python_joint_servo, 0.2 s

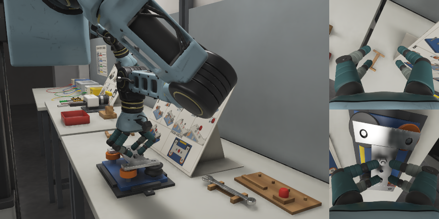R joints 47 20 -95 117 -135 86 88, 240 20 64, -1 9 -100, -99 -16 0, 16, tips 19 -16 109, 19 16 109, -19 15 109, -19 -16 109. L joints 24 111 -46 134 -120 50 -16, 397 429 224, 43 20 -88, 42 -91 0, 56, tips 19 36 131, 19 -36 131, -19 -36 131, -19 36 131. Torso joints 842. Base. Camera -11 -735 353, 42 89 -19, 90 -43 0
right.servo_j([0.819, 0.355, -1.656, 2.044, -2.359, 1.509, 1.545])
right.gripper.move(0.016)
right.move_thumb(0.019, -0.016, 0.109)
right.move_index(0.019, 0.016, 0.109)
right.move_middle(-0.019, 0.015, 0.109)
right.move_ring(-0.019, -0.016, 0.109)
left.servo_j([0.415, 1.936, -0.795, 2.333, -2.098, 0.879, -0.281])
left.gripper.move(0.056)
left.move_thumb(0.019, 0.036, 0.131)
left.move_index(0.019, -0.036, 0.131)
left.move_middle(-0.019, -0.036, 0.131)
left.move_ring(-0.019, 0.036, 0.131)
torso.move(0.842)
base.move(0.000, 0.000, 0.000)

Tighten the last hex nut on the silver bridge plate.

right.servo_j([0.945, 0.340, -1.757, 2.042, -2.222, 1.440, 0.963])
right.move_middle(-0.019, 0.016, 0.108)
right.move_ring(-0.019, -0.016, 0.108)
